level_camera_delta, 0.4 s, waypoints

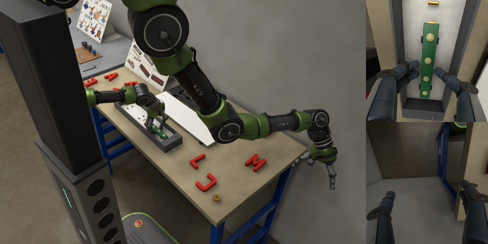R 494 859 720, 0 100 0, -67 0 74, 126, tips 0 -75 146, 12 74 147, -12 74 147. L -128 928 1062, -3 100 -2, 77 4 63, 30, tips 0 24 145, 12 -23 147, -12 -23 146. Base. Camera 961, 0 64 77, 100 0 0

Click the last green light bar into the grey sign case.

R500500500t500500500i500500500m500500500 L501462500500500500502t500501501i500499500m500499501
